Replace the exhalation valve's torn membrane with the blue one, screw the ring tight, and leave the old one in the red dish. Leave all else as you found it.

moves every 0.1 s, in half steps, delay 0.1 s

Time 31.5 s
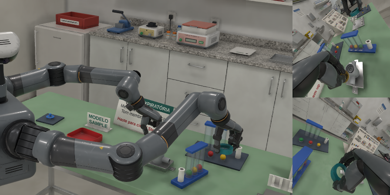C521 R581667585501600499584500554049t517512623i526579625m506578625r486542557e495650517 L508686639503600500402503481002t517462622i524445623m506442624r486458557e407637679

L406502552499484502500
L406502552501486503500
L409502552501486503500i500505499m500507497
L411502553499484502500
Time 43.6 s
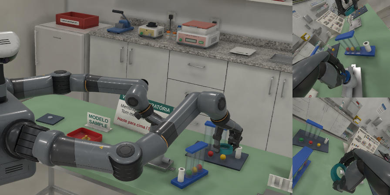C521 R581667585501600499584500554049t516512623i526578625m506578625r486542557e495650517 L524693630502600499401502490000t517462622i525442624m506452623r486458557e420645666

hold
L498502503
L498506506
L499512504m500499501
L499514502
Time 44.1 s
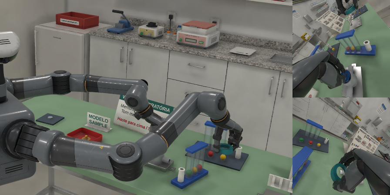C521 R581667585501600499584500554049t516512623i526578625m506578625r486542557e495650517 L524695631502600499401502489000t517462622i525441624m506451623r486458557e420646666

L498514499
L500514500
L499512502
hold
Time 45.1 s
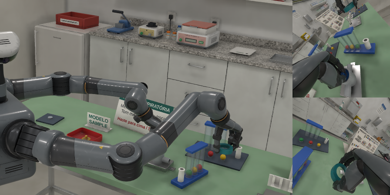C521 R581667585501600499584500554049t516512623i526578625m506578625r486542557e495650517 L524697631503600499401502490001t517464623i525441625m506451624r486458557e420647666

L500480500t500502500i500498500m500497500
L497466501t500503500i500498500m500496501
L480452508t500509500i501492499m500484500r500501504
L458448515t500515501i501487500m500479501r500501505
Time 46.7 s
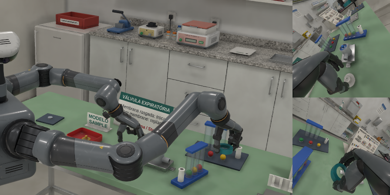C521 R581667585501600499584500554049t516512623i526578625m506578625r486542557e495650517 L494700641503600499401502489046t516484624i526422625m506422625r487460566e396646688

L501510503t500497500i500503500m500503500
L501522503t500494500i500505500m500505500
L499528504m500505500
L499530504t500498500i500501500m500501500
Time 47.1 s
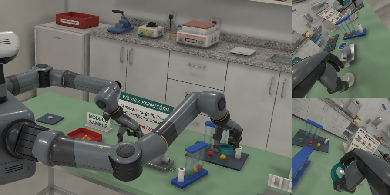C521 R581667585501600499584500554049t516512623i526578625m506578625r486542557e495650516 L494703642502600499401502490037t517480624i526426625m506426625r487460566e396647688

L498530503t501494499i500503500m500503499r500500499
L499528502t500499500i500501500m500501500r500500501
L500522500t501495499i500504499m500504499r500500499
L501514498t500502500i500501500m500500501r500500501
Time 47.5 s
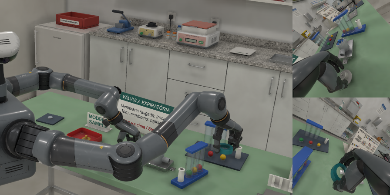C521 R581667585501600499584500554049t516512623i526578625m506578625r486542557e495650516 L494709642502600499401502490032t517477623i526428624m506428624r487460566e396650688

hold
L500502500m500499500
hold
hold
Lt500498500i500503500m500503500
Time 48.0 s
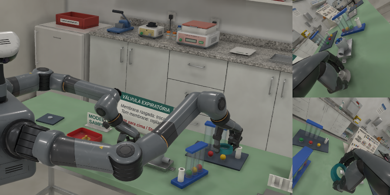C521 R581667585501600499584500554049t516512623i526578625m506578625r486542557e495650517 L494710642502600499401502490033t517478623i526428625m506428624r487460567e396650688

L500500500t500496500i500505500m500505500
hold
Lt500496500i500505500m500505500
Li500505500m500505500
Lt500497500i500505500m500505500
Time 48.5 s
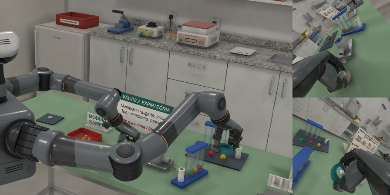C521 R581667585501600499584500554049t516512623i526578625m506578625r486542557e495650517 L494710642502600499401502489023t517474623i525434625m506434624r487460567e396650688

Lt500497500i499505500m500505500
Lt500501500i500501500m500505500
L497496501t500497499i500502499m500501499
L499490502t501491498i500504498m500503498r500500498
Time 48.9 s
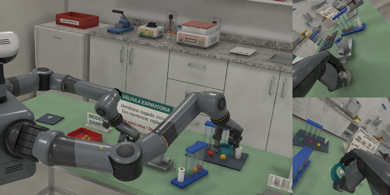C521 R581667585501600499584500554049t516512623i526578625m506578625r486542557e495650517 L494710642502600499401502490020t517474624i525437625m506439625r487460567e396650688

L502476501t501484496i499507498m500504497r500500497
L502462501t502484496m500506498
L503442499i499508498m500506498r500500497
L508424496m500507497r500500497
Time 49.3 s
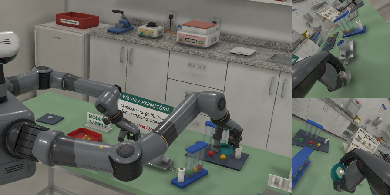C521 R581667585501600499584500554049t516512623i526578625m506578625r486542557e495650517 L494704642502600499401502489017t517471623i525438625m506438624r487460564e396647688

L522418489i499509497
L541422479m500507497r500500497
L562442472
L579464469
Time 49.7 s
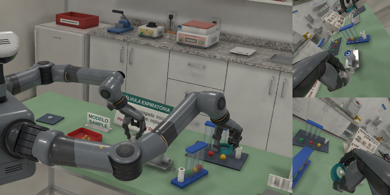C521 R581667585501600499584499554049t516512623i526578625m506578625r486542557e495650517 L501687639502600499401502489016t517472623i525438625m506439624r487460561e404641682

L587486465500500500500r500499497
L584502465500500500500
L568518471
L548528479
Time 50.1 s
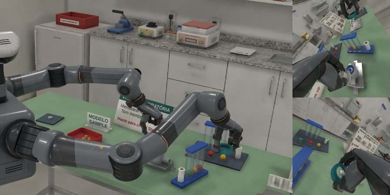C521 R581667584501600499584500554049t516512623i526578625m506578625r486542557e495650516 L519685632501600499401501490016t517472623i525438625m506439624r487459558e418641668

L526532491m500506498r500499499
L507530500
L498518503
hold
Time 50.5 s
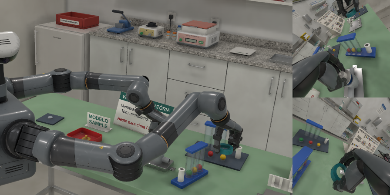C521 R581667585501600499584500554049t516512623i526578625m506578625r486542557e495650516 L524691630501600499401501490016t517472623i525438625m506439624r487458557e420644666

hold
hold
L504504498
L506506499
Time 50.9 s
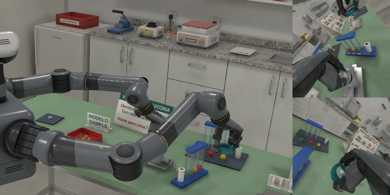C521 R581667585501600499584500554049t516512623i526578625m506578625r486542557e495650517 L524692630502600499401502490016t517472623i525438625m506439624r486458556e421644665

L504510498
L501512498
L500514500
L499514502
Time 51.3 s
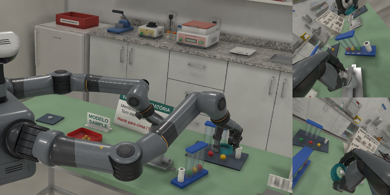C521 R581667585501600499584500554049t516512623i526578625m506578625r486542557e495650517 L525694630502600499401502490016t517472623i525439624m506439624r486458556e421645665

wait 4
L500502500t501492498i500504499m500503499
L498500499t500501500i500501500m500501500
Li500499500m500499500
L500498500t500501500i500498500m500498500
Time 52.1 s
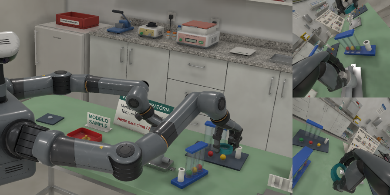C521 R581667585501600499584500554049t516512623i526578625m506578625r486542557e495650517 L525695630502600499401502490018t516474623i525438625m506439624r486458556e421645665

L500482500t500501500i500497500m500497500
R496498502 L500462500t500502500i500497500m500497500
R484498513500498500500 L499436504t500508500i501490500m500490500r500501504
R468496526500496500500 L496414509t500511500i501487500m500486500r500501505
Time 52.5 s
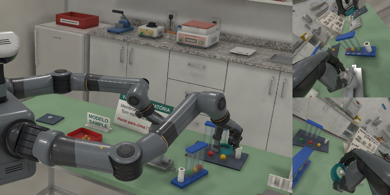C521 R581667585501600499584500555049t516512623i526578625m506578625r486542557e495650516 L525689630502600499401502490023t516475623i525435625m506435624r486458557e421642665

R447494546500492500500e498496492 L481410524t500508500r500501505
R429492561501490503500e497496493 L469416539500498500500r500501506e476470527
R417492569499488502500 L456432557500492500500r500501505e462478542
R412492568500488500500 L447452570500488500500i500499500
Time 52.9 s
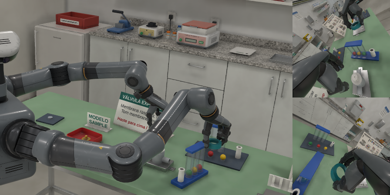C521 R565666598501600499579500561049t516512623i526578625m506578625r486542557e495650515 L519669638502600499401502487045t516484623i526423625m506422624r487460565e415635671

R415494568500488500500 L441474579499486502500r500500502
R417496569502488501500 L440492580499488502500
R417496569501490503500 L441500583501488503500
R417496569499490502500 L441504583501488503500
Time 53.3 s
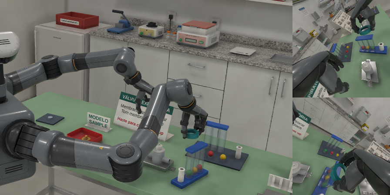C521 R549665611501600500575500567049t516512623i526578625m506578625r486542557e496651518 L507666654503600499402502479046t516484623i526422625m506422624r487460566e402633683

R415502568500488500500 L441502583500490500500
R416514566500488500500e506510531 L442500581500490500500
R430542556500490500500e503518521 L444498578499490502500
R449570543502492501500e501526513 L448498573501490503500
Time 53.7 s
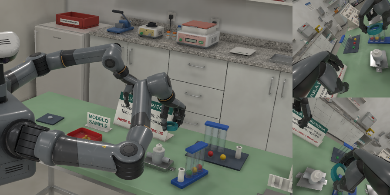C521 R531667626501600499569500573049t516512623i526578625m506578625r486542557e497653525 L494666672503600499405502470046t516484623i526422625m506422624r487460567e387634691

R474586524 L461502553502492501500
R493584507 L475500534500494500500
R501564498 L489498517
R501542498
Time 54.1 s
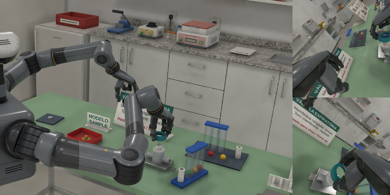C521 R526685630500600500567500574049t516512623i526578625m506578625r486542557e496661524 L486666682502600500406502465046t516484623i526422625m506422624r487460567e380635694

R500520500
hold
hold
R499500497
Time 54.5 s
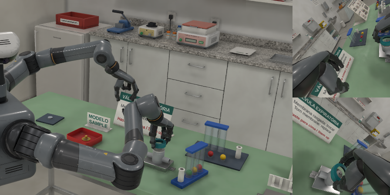C521 R526689630500600500567500574049t516512623i526578625m506578625r486542557e496662523 L486666683502600500406502465046t516484623i526422625m506422624r487460567e380635693

hold
R503508499
R504518501
R502520501
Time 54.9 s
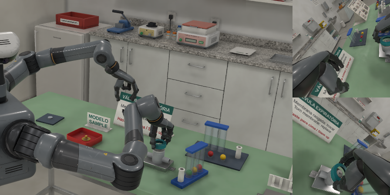C521 R526691630500600500567500574049t516512623i526578625m506578625r486542557e495663523 L486666682502600500406502465046t516484623i526422625m506422624r487460567e380635693

R502518501
R502516501 L498500499
R502514501500502500500
R500508500500516500500
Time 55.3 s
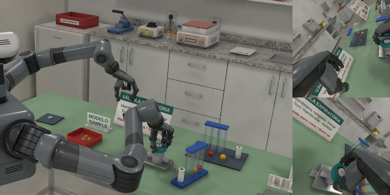C521 R526694630500600500569500573049t516512623i526578624m506577625r486542557e495664523 L486666682502600500406502465046t516484623i526422625m506422624r487460567e380635693

R501504498500530500500t503531494i500485498m499486496
R503504499498536499500
R503504499498536499500
R503504499500536500500
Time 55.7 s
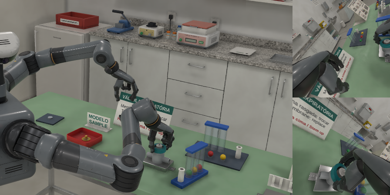C521 R526694630501600500583500555049t516512623i526578625m506577625r486542557e496665527 L486666682502600500406502465046t516484623i526422625m506422624r487460567e380635693

R503504499500538500500
R503504499500538500500
R503504499499538502500
R502504497499538502500e501500527
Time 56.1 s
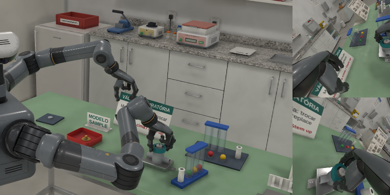C521 R526694630500600500596500527049t516512623i526578625m506577625r486542557e496667533 L486666682502600500406502465046t516484623i526422625m506422624r487460567e380635693

R501504498498534499500
R501498498498522499500
R503492499
R503492499
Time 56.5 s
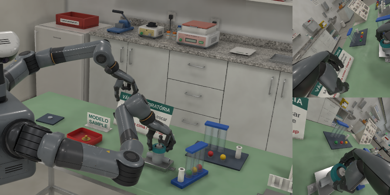C521 R527694630500600499599500514050t516512623i526578625m506577625r486542557e496667537 L486666683502600500406502465046t516484623i526422625m506422624r487460567e380635694

hold
R501492498
hold
Rt503524496i500489498m499489497
R498492499t501508500i500496500m500496500
R494492498t500499500i500501500m500501500
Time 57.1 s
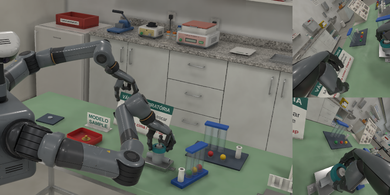C521 R526694630500600499599500514050t517511624i526579625m506578625r486542557e496667537 L486666683502600500406502465046t516484623i526422625m506422624r487460567e380635694

R487492498i500501500m500501500
R481494496t500498500i500501500m500501499
R476496496t500497500i500500499m500500499
R472496491t500494500i500501500m500502499r500499502
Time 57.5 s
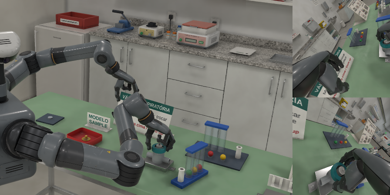C521 R524693629500600499599500513060t517509624i527587625m506586625r486542557e496667536 L487666682502600500406502465046t516484623i526422625m506422624r487460567e380635694

R470496463500496500500t500492500i500504500m500506499r500499505
R466494436500492500500t500489500i501506501m500509499r500499505
R455494438499492502500t500492500i500500501m500509499r500499506e495492433
R444496462499490502500t500496500i499495502m500505500r500499505
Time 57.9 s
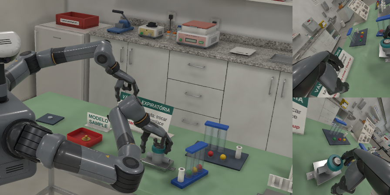C521 R519693618500600499599500516084t516499624i529603624m506595624r487541562e495667525 L487666682502600500406502465046t516484623i526422625m506422624r487460567e380635694

R438500499500490500500i499492502m500499500r500499504
R439502533500490500500i499492501m500498500 L498502506
R448504566501488503500i500495500r500500501 L498502506
R470506583498488503500r500500501
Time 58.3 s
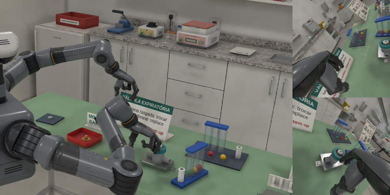C521 R506693625501600500597500523078t516498624i528592625m506593624r487540566e495668529 L486666682502600500406502465046t516484623i526422625m506422624r487460567e380635694

R500506578499488502500i500502499
R527508560500490500500i500502500
R549508531500492500500i500502500m500506501 L503500495
R562506501501492503500m500507501 L505500496
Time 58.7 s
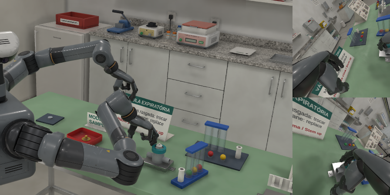C521 R512693637501600499595500530079t516498624i528594625m506592625r487540567e496668540 L486666683502600500406502465046t516484623i526422625m506422624r487460567e379635694

R566504463501494503500m500508501e503488449 L505500496
R560506430500496500500m500505500e500488425
R534506412500496500500m500497500e495488412
R506502412500494500500m500495500e489488410
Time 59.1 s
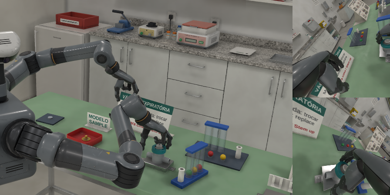C521 R522694625500600500594500534086t516498624i529601624m506600625r487540567e495665527 L487666682502600500406502465046t516484623i526422625m506422624r487460567e380635693

R476502428500492500500m500496500
R451500455500492500500i499491502 L495498504
R437502489499492502500i499491501m500498500
R434502523499490502500i499493501 L495500504
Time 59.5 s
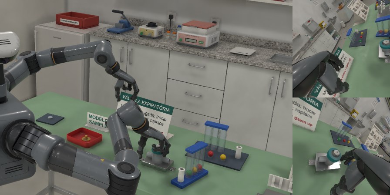C521 R513694614501600500592499539079t516498624i528591625m506596625r487540567e493664514 L487666681502600500406502466046t516484623i526422625m506422624r487460567e380635693

R441504559499488502500i500497500 L497502505
R460502577497490501500i500501500
R485502575499492502500i500503500
R515506563501492503500i500504500m500506500
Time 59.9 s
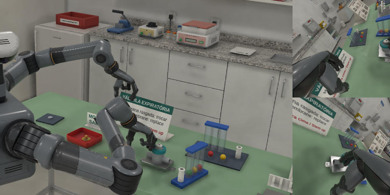C521 R506694628501600499590499544076t516498624i528592625m506590625r487540567e495668529 L486666683502600500406502465046t516484623i526422625m506422624r487460567e379635694

R543506539501492503500m500507500
R563504511500492500500m500507500e503488499 L504500498
R570502475500492500500e500484464
R571500442500494500500m500504500e496482435 L503498495
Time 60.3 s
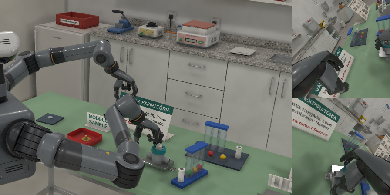C521 R517694633500600499586500551083t516498624i528594625m506600624r487540567e496666530 L486666683502600499406502465046t516484623i526422625m506422624r487460567e379635694

R555502419500496500500m500498500e490482418
R528500413500494500500m500496500e482488413
R494502423500494500500m500496500e479486418
R462502442500492500500i499492501
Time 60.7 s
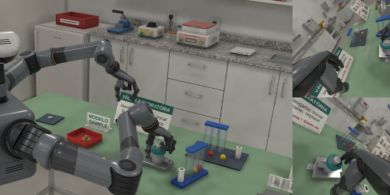C521 R524695616501600500584500554084t516498624i528599624m506597624r487540567e493662512 L487666682502600500406502465046t516484623i526422625m506422624r487460567e380635693

R439502475500492500500 L496500502
R429502508499492502500i499494500m500499500
R431500540499490502500 L498502503
R446500562499490502500i500501500 L497502505
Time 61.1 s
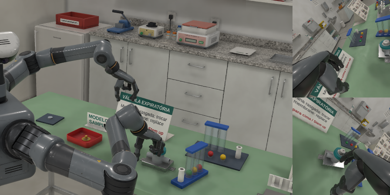C521 R509695618501600499580500560078t516498624i528591625m506593624r487540567e492663511 L486666682502600500406502465046t516484623i526422625m506422624r487460567e380635694

R471498575500492500500i500503500
R500500575500492500500
R535502555499492502500i500502500m500505500 L504500501
R560502529500492500500m500504500
